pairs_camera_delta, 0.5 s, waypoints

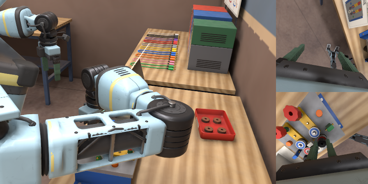R -130 144 868, -6 89 44, -61 32 -73, 26. L -359 -81 1115, -5 89 45, 62 38 -68, 110. Base. Camera 654, 6 -89 -45

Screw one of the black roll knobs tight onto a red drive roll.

R: position x=+0 y=+0 z=+0 rotation rx=-0.6 ry=+0.9 rz=+0.2 grip=+15 | L: position x=+0 y=+0 z=+0 | base forward=+0 left=+0 turn_left=+0.0
